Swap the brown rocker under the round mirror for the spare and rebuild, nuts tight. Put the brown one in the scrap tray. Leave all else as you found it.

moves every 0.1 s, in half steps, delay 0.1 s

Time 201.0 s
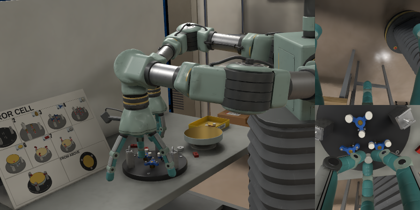C516 R487636621501600500597499523009t500488647i512507648m490506647e524558676 L480609504500600500499500600142t500582647i571459647m429459647e537554462

R492530479
R498524493
R502518501
R503510503
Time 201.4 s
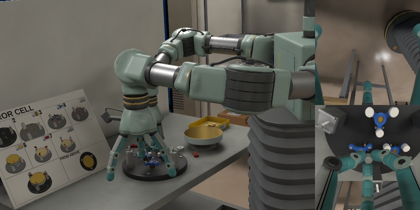C516 R485641617500600500595500532009t500488647i512507648m490506647e522561673 L480609504500600500499500600142t500582647i571459647m429459647e537554462

hold
hold
Ri492495496
R502498501
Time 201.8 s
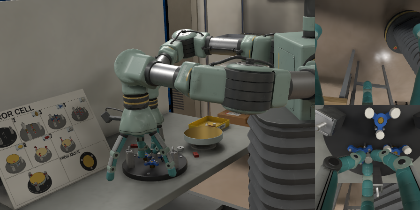C516 R485642617500600500595500532009t500488647i512507648m490506647e522562673 L480609504500600500499500600142t500582647i571459647m429459647e537554462

hold
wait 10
R503498503
hold
hold
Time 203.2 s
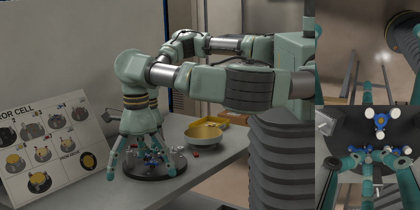C516 R485642617500600500595500532009t500488647i512508648m489506647e522562673 L480609504500600500499500600142t500582647i571459647m429459647e537554462

hold
R503510503
R505522506
R505528506
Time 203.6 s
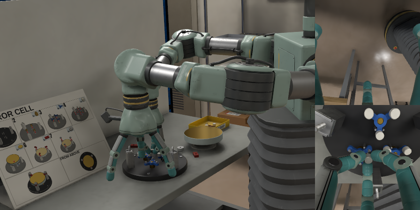C516 R485644617500600500595500532009t500488647i512508648m489506647e522563673 L480609504500600500499500600142t500582647i571459647m429459647e537554462

R505524506
R505516504m504498498
R503508503
R501504502
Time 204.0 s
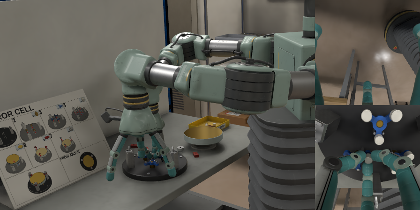C516 R485648618500600500595500532009t500489647i512508648m490507647e522565674 L480609504500600500499500600142t500582647i571459647m429459647e537554462

R499502502
R501504502
R501504502
hold
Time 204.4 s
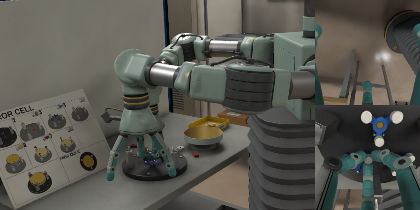C516 R485648618500600500595500532009t500489647i512508648m490507647e522565674 L480609504500600500499500600142t500582647i571459647m429459647e537554462

R503502503t500505498i494495497m503497499
Rt500502499i498498499m501499499
R504500501t500499500i501500500m499500500
Rt500498500i502501500m498501500
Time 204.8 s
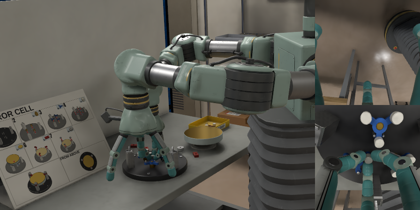C516 R485649618500600500595500532011t500488648i513508648m489507647e522566674 L480609504500600500499500600142t500582647i571459647m429459647e537554462

Rt500497500i503502500m497502500
Rt500496499i504502499m496503500
R502498501t500492499i505503499m493504500
Ri504502499m495502500
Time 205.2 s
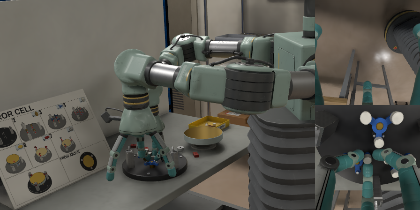C516 R485649618500600500595500532020t500483647i516510647m485509647e522566674 L480609504500600500499500600142t500582647i571459647m429459647e537554462

Rt500496500i502501500
Ri501500500
hold
Ri500499500
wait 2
R504476501500498500500
R507454506500494500500
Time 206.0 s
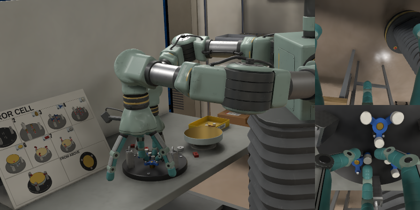C516 R485649618500600500595500532026t500479647i518510647m482510647e522566674 L480609504500600500499500600142t500582647i571459647m429459647e537554462

R517422520500490500500
R529404542500488500500
R550402577500486500500
R565414611500484500500
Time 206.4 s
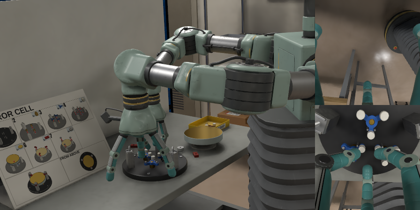C516 R488635624500600500593500538026t500479647i518510647m482510647e527557680 L480609504500600500499500600142t500582647i571459647m429459647e537554462

R583446635500482500500
R593474644500482500500
R593498650501480498500
R588510653501480498500
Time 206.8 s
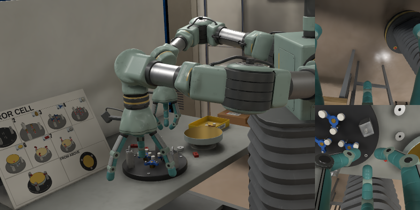C516 R502629646499600500588501547026t500479647i518510647m482510647e545553700 L480609505500600500499500600142t500582647i571459647m429459647e537554462

R584522652501478498500
R585528650500478500500
R588534647500478500500
R588536649500478500500
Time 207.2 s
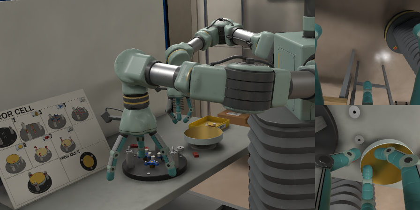C516 R516633671499600499582501557026t500479647i518510647m482510647e570559715 L480609505500600500499500600142t500582647i571459647m429459647e536554462

R588536649501478498500
R588534649502480499500
R586534640502480499500
R584534631502480501500
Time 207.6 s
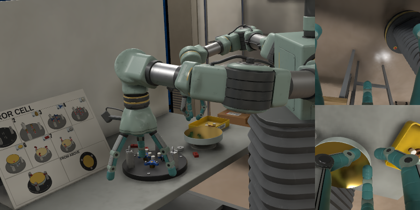C516 R530640695500600499575501566026t500479647i518510647m482510647e595570722 L480609505500600500499500600142t500582647i571459647m429459647e536554462

R574532616502482501500
R562532602502484501500
R545534574502488499500
R530538548502490499500
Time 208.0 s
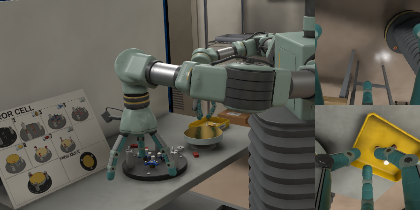C516 R540645713500600499568501573026t500479647i518510647m482510647e610576722 L480609505500600500499500600142t500582647i571459647m429459647e536554462

R518528524
hold
R504502501
hold
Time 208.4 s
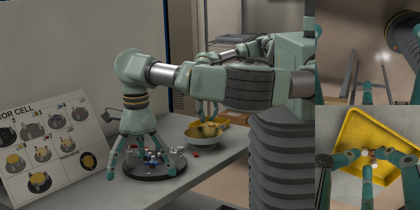C516 R542649716500600500566500575026t500479647i518510647m482510647e611576721 L480609505500600500499500600142t500582647i571459647m429459647e536554462

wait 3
R501496496
hold
hold
R501496496
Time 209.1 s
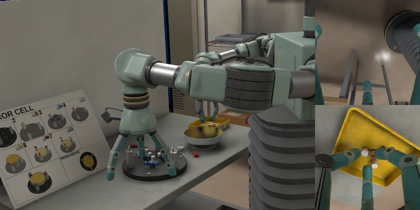C516 R542649716500600500566500575026t500479647i518510647m482510647e611576721 L480609505500600500499500600142t500582647i571459647m429459647e536554462

hold
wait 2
R504512493
R505526489
R506536487
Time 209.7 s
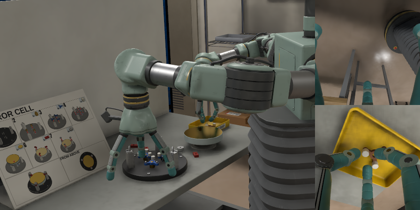C516 R542651715500600500567500575026t500479647i518510647m482510647e611576721 L480609505500600500499500600142t500582647i571459647m429459647e536554462

R505534491e487490502
R506524495e485490502
hold
hold
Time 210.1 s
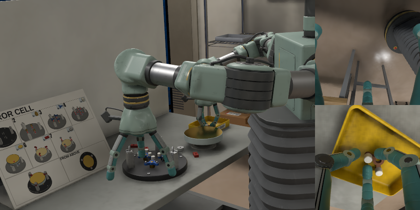C516 R543656714500600500566500575026t500479647i518510647m482510647e609575722 L480609505500600500499500600142t500582647i571459647m429459647e536554462

Rt500505500i496498500m504498500
Rt500506500i495497500
R503496497t500506500i495497500m505497500
Rt500506500i495497500m505497500
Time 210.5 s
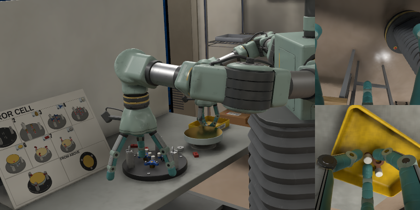C516 R543656714500600500566500575017t500484647i514508647m485508647e609575722 L480609505500600500499500600142t500582647i571459647m429459647e536554462

Rt500506500i495497500m505497500
Rt500506500i495497500m505497500
Rt500502499i497499499m502499499
Rt500505497i493496496m506497496
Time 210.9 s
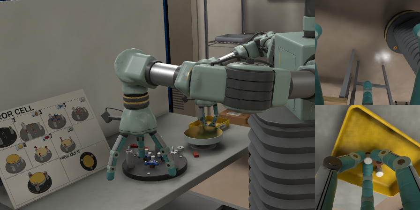C516 R543656714500600500566500575010t500488648i512507648m488507648e610575722 L480609505500600500499500600142t500582647i571459647m429459647e536554462

Ri492495495m507496496
hold
Ri494496496m506497497
hold
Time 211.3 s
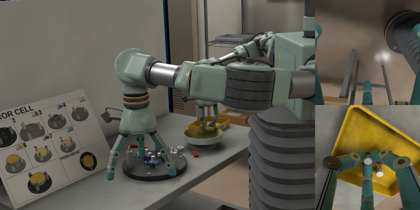C516 R543656714500600500566500575009t500488647i511506647m489506647e610575722 L480609505500600500499500600142t500582647i571459647m429459647e536554462

hold
R502490499
R503480497
R501458496499502502500
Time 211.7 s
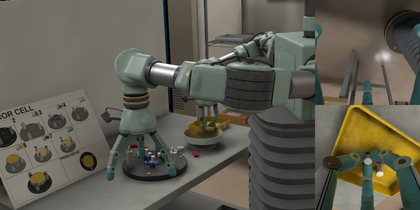C516 R543655714500600500567500575009t500488647i512506647m489506647e610575722 L480609505500600500499500600142t500582647i571459647m429459647e536554462

R495440488500504500500
R474430455500508500500
R450432414500512500500
R430436375500514500500
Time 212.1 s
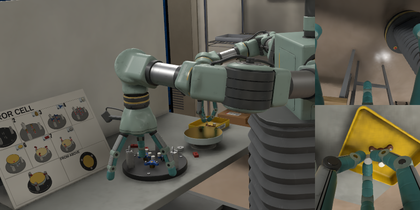C516 R539646709500600500569500572009t500488647i512506647m489506647e608574722 L480609505500600500499500600142t500582647i571459647m429459647e536554462

R419440357500516500500
R413448349500518500500e349454483
R409458348500520500500e334448470
R409466348500520500500e328448455
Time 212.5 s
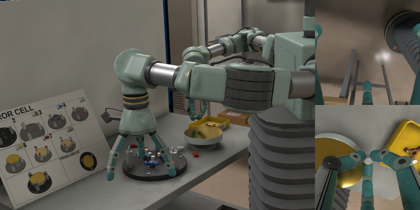C516 R523637683500600500577500564009t500488647i512506647m489506646e586567720 L480609505500600500499500600142t500582647i571459647m429459647e536553462

R411468349500522500500e330454441
R411468349498522499500e335464429
R410466346498522501500e340468413
R408464346498522501500
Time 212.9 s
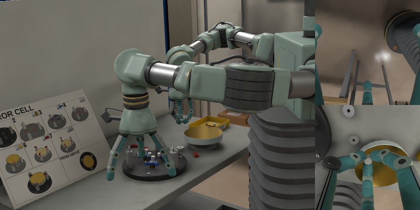C516 R510633661500600500583499556009t500488647i512506647m489506646e559560710 L480609505500600500499500600142t500582647i571459647m429459647e536553462

R408468344499522502500
R412478347499522502500
R412492351499520502500
R414508354498520499500
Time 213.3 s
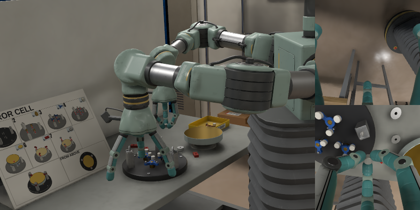C516 R495629637500600500589500545009t500488647i512507647m489506646e536557692 L480609505500600500499500600142t500582647i571459647m429459647e536554462

R417518357498518501500
R427528374499516502500
R440534399499514502500
R463542435499512502500
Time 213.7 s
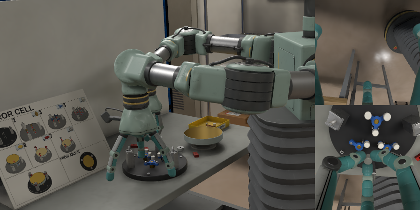C516 R481633615500600500593499536009t500488647i512507647m489506646e522561672 L480609504500600500499500600142t500582647i571459647m429459647e537553462

R482548463499510502500
R494544486
R497534497499504502500
R499522502
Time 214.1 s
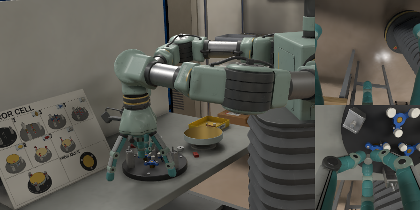C516 R479641610500600500595500532009t500488647i512507647m489506646e519566667 L480609504500600500499500600142t500582647i571459647m429459647e537553462

R501514502
hold
hold
hold
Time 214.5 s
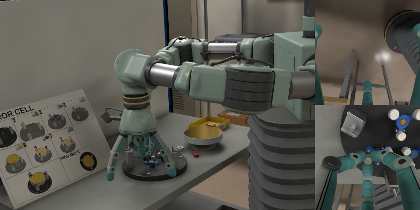C516 R478643611500600500595500532009t500488647i512507647m489506646e519567667 L480609504500600500499500600142t500582647i571459647m429459647e537553462

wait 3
R503498503
hold
hold
R505510506
R505520506
R505526506t500505497i494496497m504498498
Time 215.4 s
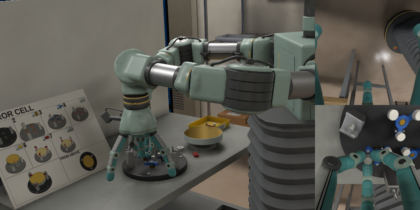C516 R479644611500600500595500532009t500488647i512507647m489506646e519568667 L480609504500600500499500600142t500582647i571459647m429459647e537553462

R503524503
R501516502
hold
R499502502
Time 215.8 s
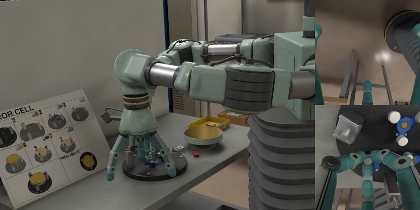C516 R479648612500600500595500532009t500488646i512507647m489506646e519570667 L480609504500600500499500600142t500582647i571459647m429459647e537554462

R499502502
R501502502
R503504503
R501504502
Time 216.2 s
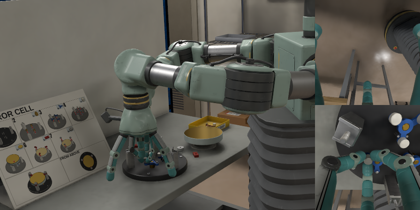C516 R478648612500600500595500532009t500488646i512507647m489506646e519571667 L480609504500600500499500600142t500582647i571459647m429459647e537553462

Rt500504499i495497498
R502502501t500501499i498499499m501499499
Rt500499500i501500500m499500500
Rt500498500i502501500m498501501
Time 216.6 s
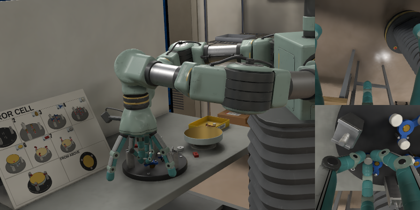C516 R478649612500600500595500532010t500488647i512507647m489506646e519571667 L480609504500600500499500600142t500582647i571459647m429459647e537553462

Rt500497500i503502500m497503501
Rt500496500i503502500m495503501
Rt500494500i505503500m492506501
Rt500495500i503502500m491506501
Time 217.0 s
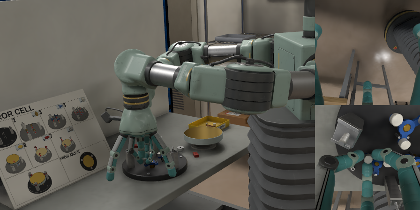C516 R478649612500600500595500532016t500484647i516509647m487507646e519571667 L480609504500600500499500600142t500582647i571459647m429459647e537554462

Rm495503500
Rm499500500
Ri500500499
hold
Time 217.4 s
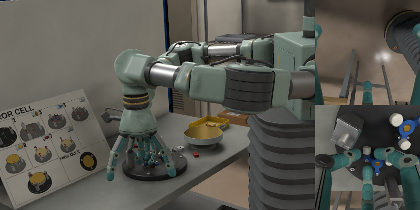C516 R478649612500600500595500532025t500479647i518510646m481511647e519571667 L480609504500600500499500600142t500582647i571459647m429459647e537553462

hold
R502484501t500492500i507504500m494504500
R503472497t500483500i515509500m486508500
R500466487t500476500i521512500m480512500
R499468477t500474500i524514500m477514500
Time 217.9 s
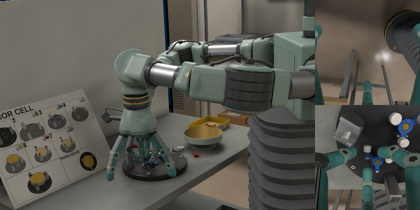C516 R478646611500600500595500532054t500464647i530517647m470517647e519570667 L480609504500600500499500600142t500582647i571459647m429459647e537553462

R496480465t500478500i520512500m480512500
R493490460
R494506463
R496518470
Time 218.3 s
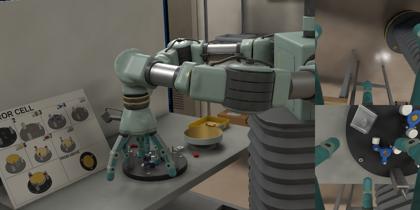C516 R477645605500600500595500532098t500442647i549528647m451529647e517569662 L480609504500600500499500600142t500582647i571459647m429459647e537553462

R499528483
R500530492
R502528499
R504520501
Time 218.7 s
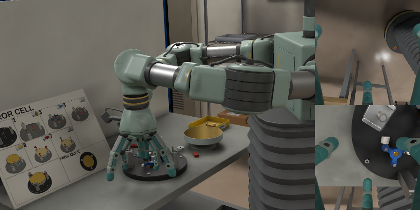C516 R476649603500600500595500532099t500442647i550529647m451529647e516572659 L480609504500600500499500600142t500582647i571459647m429459647e537553462

R503514503
R501510502
hold
hold
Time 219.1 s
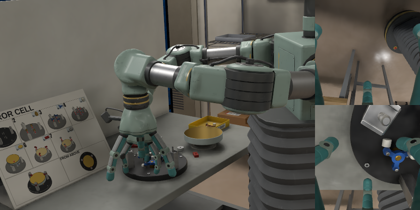C516 R476652603500600500595500532099t500442647i550529647m451529647e516574659 L480609504500600500499500600142t500582647i571459647m429459647e537553462

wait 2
R503502497
R504506495
R502508492
R501506496
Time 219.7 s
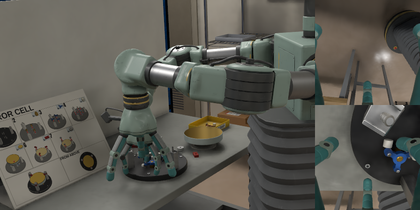C516 R476653602500600500595500532099t500442647i550529647m451529647e516574658 L480609504500600500499500600142t500582647i571459647m429459647e537553462

R497498495
R495492494
R494488492
R494488492
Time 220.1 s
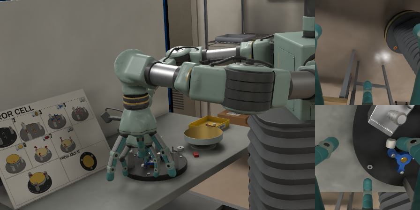C516 R476653601500600500595500532099t500442647i550529647m451529647e515574656 L480609504500600500499500600142t500582647i571459647m429459647e537553462

R492490491
R490490491
R491490489
R491492487
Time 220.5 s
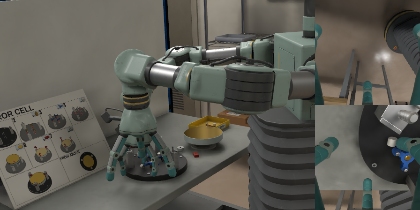C516 R474652599500600500595500532099t500442647i550529647m451529647e515574654 L480609504500600500499500600142t500582647i571459647m429459647e537553462

R491492487
R489494488
R488494490
R489496488
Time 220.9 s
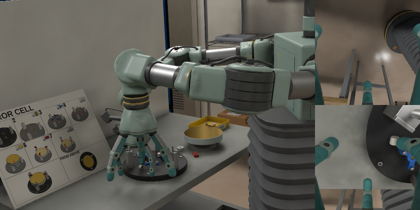C516 R472651597500600500595500532099t500442647i550529647m451529647e514573651 L480609504500600500499500600142t500582647i571459647m429459647e537553462

R491496487
R491498487
R489500488
R489500488
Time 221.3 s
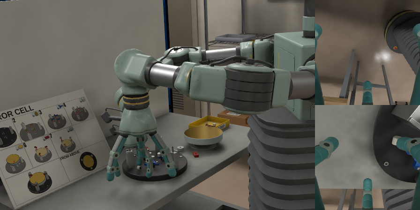C516 R470651595500600500595500532100t500442647i551530646m451529647e513574648 L480609504500600500499500600142t500582647i571459647m429459647e537553462

R492496491
R497492497
R501484502i499498501
R504478507
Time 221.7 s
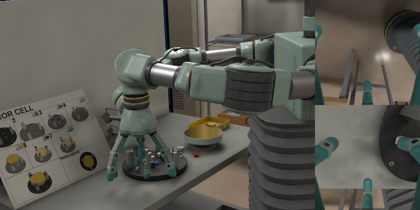C516 R468650593500600500595500532099t500442647i550529646m451529647e513573646 L480609504500600500499500600142t500582647i571459647m429459647e537554462

R509474511
R511476512i500500499
hold
Ri500501500
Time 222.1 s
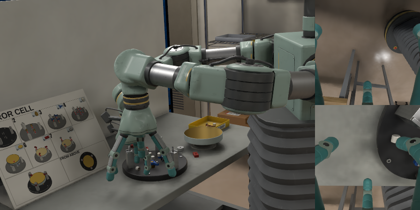C516 R469647595500600500595500532099t500442647i550528647m451529647e513571648 L480609504500600500499500600142t500582647i571459647m429459647e537553462

hold
hold
R506502495
R510508488
R508514488
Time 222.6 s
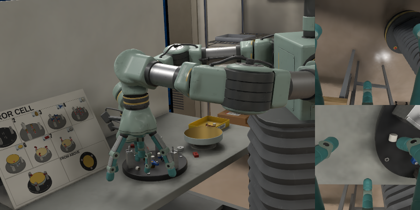C516 R469647594500600500595500532099t500442647i550529647m451529647e513571648 L480609504500600500499500600142t500582647i571459647m429459647e537553462

R506514493
R502512501
R501512502
R501510502
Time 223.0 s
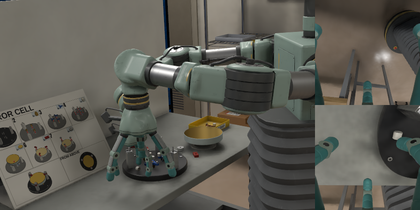C516 R470649593500600500595500532099t500442647i550529647m451529647e513573647 L480609504500600500499500600142t500582647i571459647m429459647e537553462

R504508501
R504504499
R507502498
Ri500499500
